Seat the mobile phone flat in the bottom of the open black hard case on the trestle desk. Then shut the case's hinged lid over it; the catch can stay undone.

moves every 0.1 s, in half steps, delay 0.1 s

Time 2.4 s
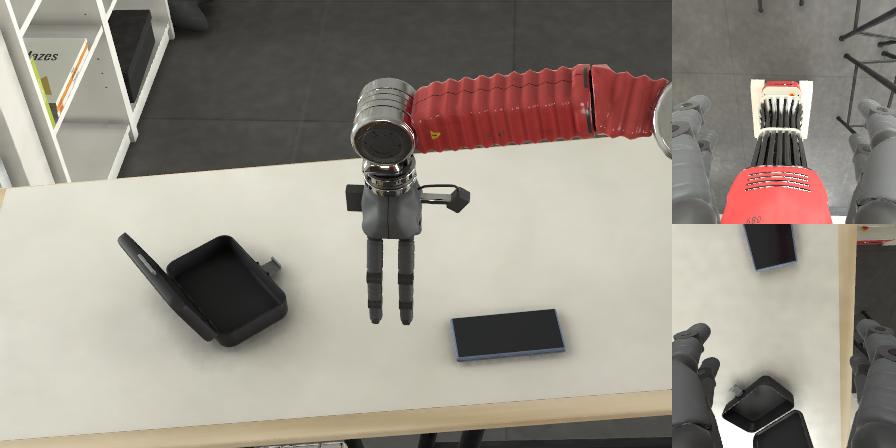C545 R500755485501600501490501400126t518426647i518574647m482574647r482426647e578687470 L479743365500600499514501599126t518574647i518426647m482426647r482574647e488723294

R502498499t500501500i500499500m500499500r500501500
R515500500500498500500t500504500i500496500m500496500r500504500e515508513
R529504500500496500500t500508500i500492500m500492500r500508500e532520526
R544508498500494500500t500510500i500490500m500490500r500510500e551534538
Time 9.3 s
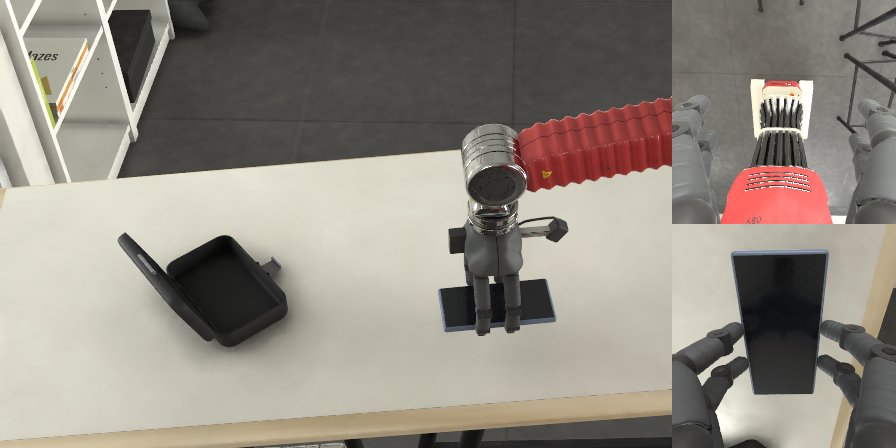C545 R530775487501600501510501400067t518457647i518540647m482540647r482456647e608706483 L479744365501600499514501599126t518574647i518426647m482426647r482574647e488723294

R469496507502478501500
R460496509504470501500
R456494508504466501500
R453492509504464499500
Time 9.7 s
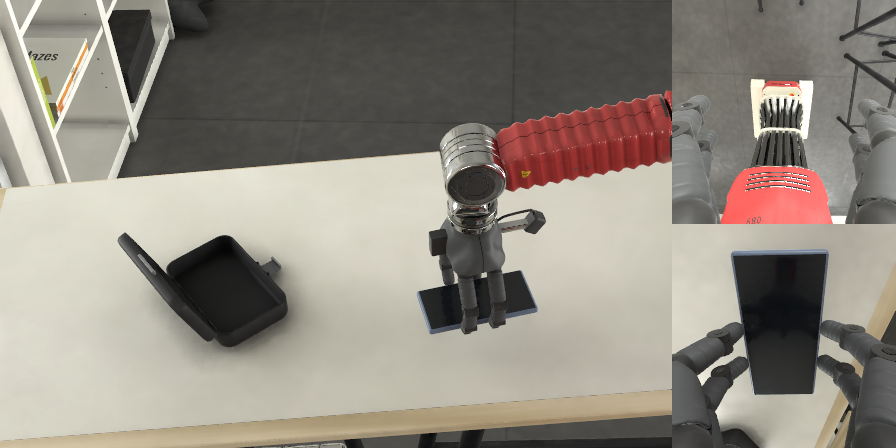C545 R523775490500600503526502403067t518457647i518540647m482540647r482456647e602708486 L479744365501600499514501599126t518574647i518426647m482426647r482574647e488723294

R453492511504464499500
R450492513504464501500
R451492511504462501500
R453490511504462501500
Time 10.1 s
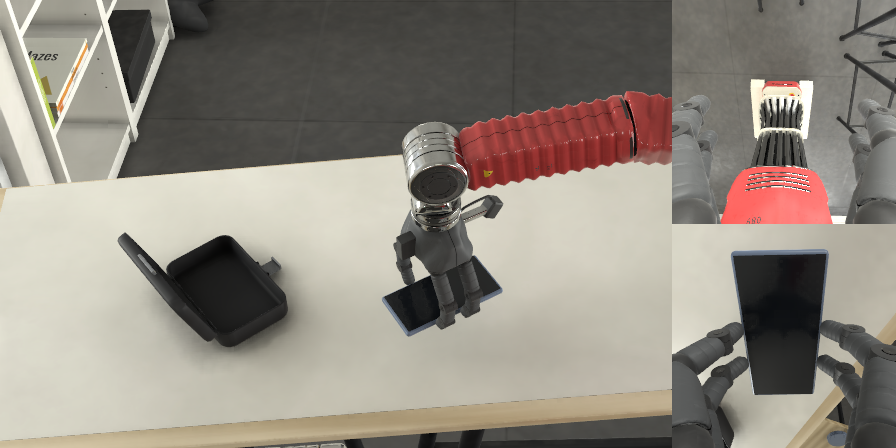C545 R512774493500600505551505414067t518457647i518540647m482540647r482456647e591710489 L479744365500600499514501599126t518574647i518426647m482426647r482574647e488723294

R452490513504464501500
R450490513504464501500
R450492513506462502500
R451492511506462502500
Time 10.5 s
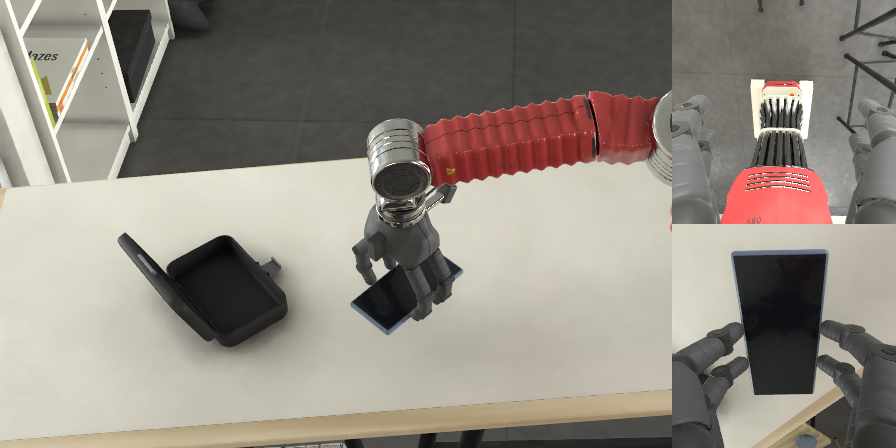C545 R501773497498600508573506432067t518457647i518540647m482540647r482456647e581709489 L479744365500600499514501599126t518574647i518426647m482426647r482574647e488723294

R454492507504464501500
R453492509504464501500
R451492511504462501500
R452492513504464501500
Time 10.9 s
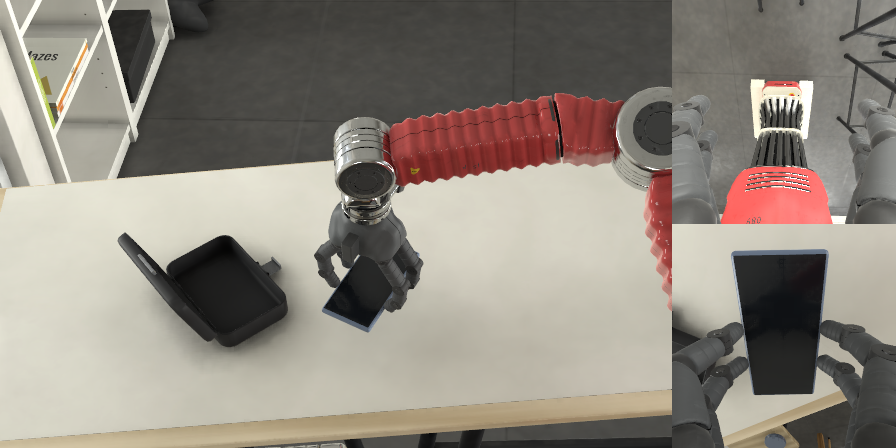C545 R490773500496599510589508456067t518457647i518540647m482540647r482456647e571708487 L479744365500600499514501599126t518574647i518426647m482426647r482574647e488723294

R452492515504464501500
R452492513504462501500
R451494511504462501500
R449494510504464501500
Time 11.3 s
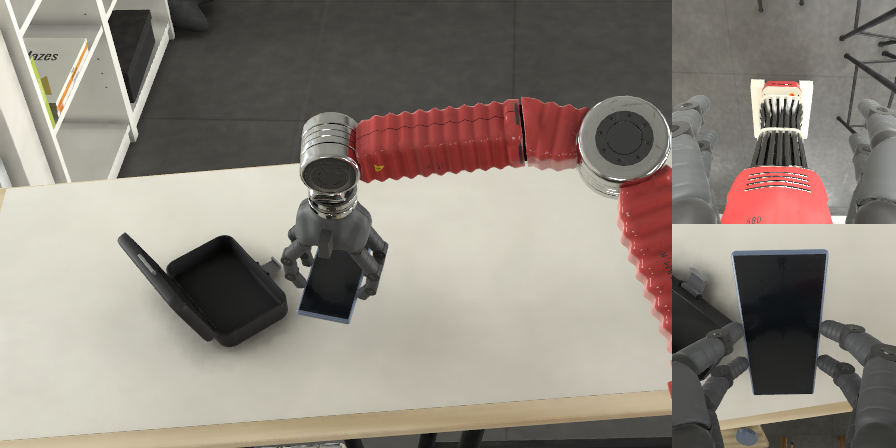C545 R478772504493599511598509483067t518457647i518540647m482540647r482456647e561709484 L479744365501600499514501599126t518574647i518426647m482426647r482574647e488723294

R447494509504464501500
R447496509506462502500
R449496512506462502500
R446498513504464501500
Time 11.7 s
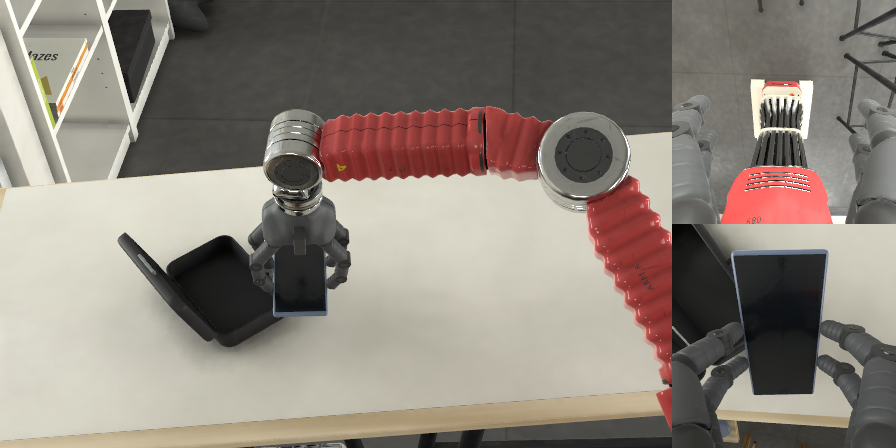C545 R466772507490599511599509511067t518457647i518540647m482540647r482456647e550711481 L479744365501600499514501599126t518574647i518426647m482426647r482574647e488723294

R445500515504464501500
R443504517504462501500
R443502517506464502500
R447502516504468501500
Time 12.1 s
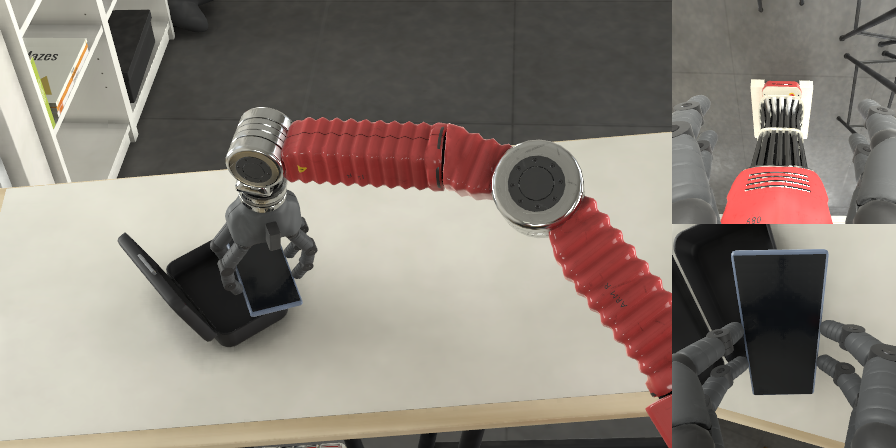C545 R452773510487599510592508538067t518457647i518540647m482540647r482456647e537716476 L479744365501600499514501599126t518574647i518426647m482426647r482574647e488723294

R454502514504470501500
R466502509503478503500
R480498505501486502500
R491496502
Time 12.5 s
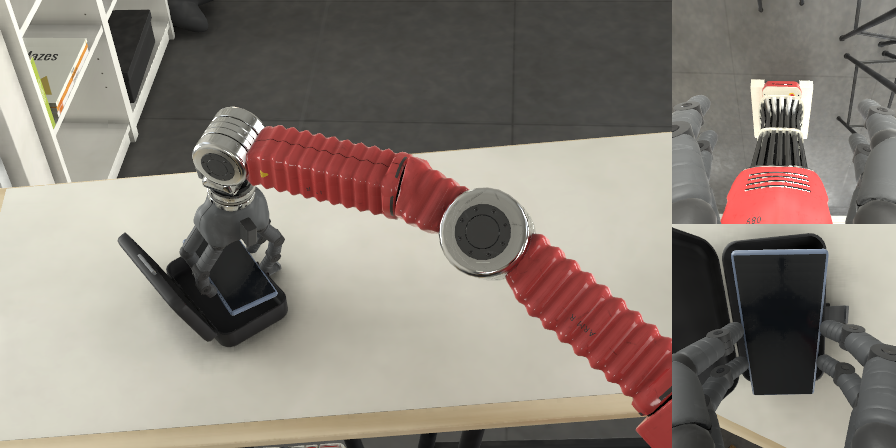C545 R441774513485598509582507557067t518457647i518540647m482540647r482456647e524725469 L478744365501600499514501599126t518574647i518426647m482426647r482574647e488723294

R498496501502498501500
hold
hold
hold
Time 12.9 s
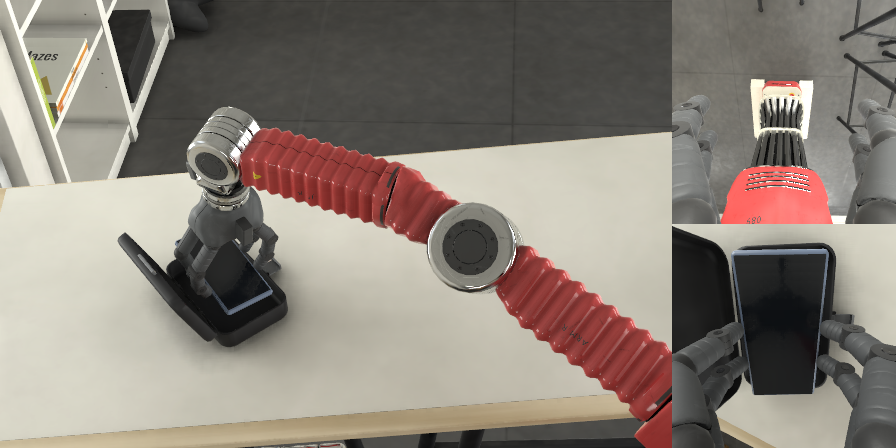C545 R440774513484598510580507560067t518457647i518540647m482540647r482456647e521727467 L479744365501600499514501599126t518574647i518426647m482426647r482574647e488723294

hold
R498508499
R496520501499498498500
R496524499
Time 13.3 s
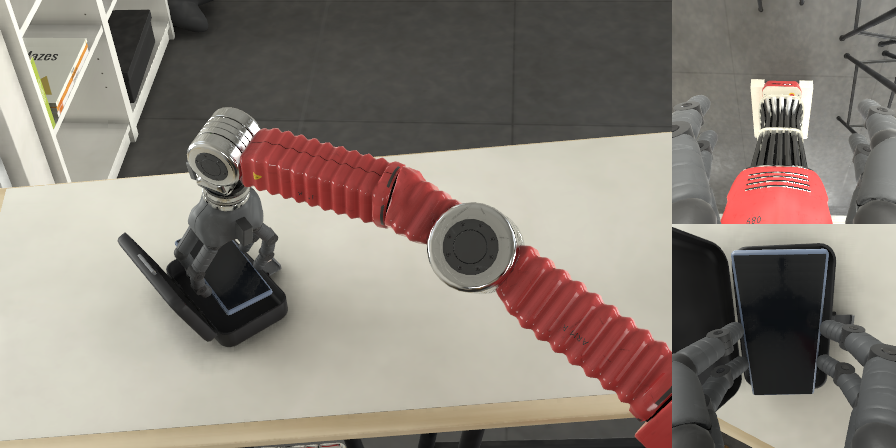C545 R439775514484598510580507560067t518457647i518540647m482540647r482456647e521727467 L479744365501600499514501599126t518574647i518426647m482426647r482574647e488723294

R499524498
R502518501
R502514501
R500512500
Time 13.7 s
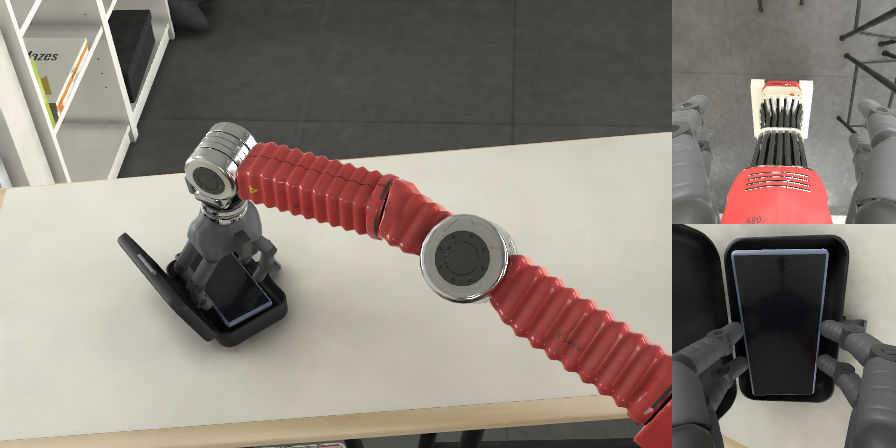C545 R439781513485598509579507561067t518457647i518540647m482540647r482456647e519731466 L479744365501600499514501599126t518574647i518426647m482426647r482574647e488723294

R502508501
R502502501
hold
hold
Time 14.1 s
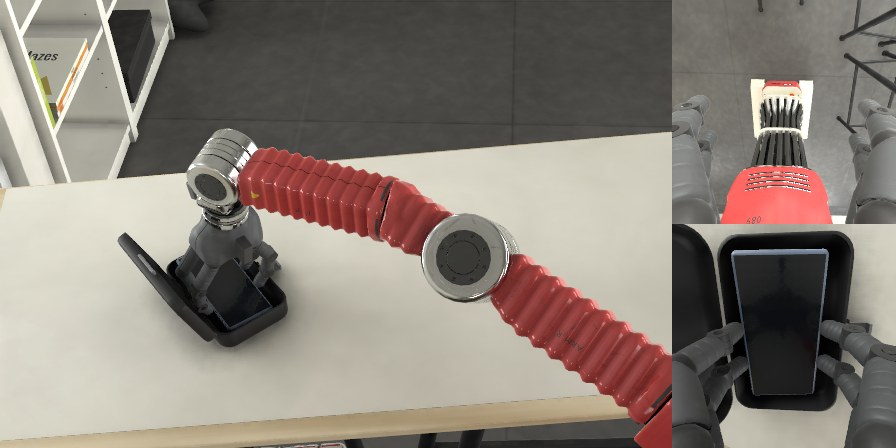C545 R439783514485598509579507561067t518457647i518540647m482540647r482456647e520731467 L479744365501600499514501599126t518574647i518426647m482426647r482574647e488723294

hold
R502496501t500507500i500490499m500491499r500507500
R502494501t500502500i500497500m500497500r500502500
R502490501t500499500i500501500m500501500r500499500
R502486501
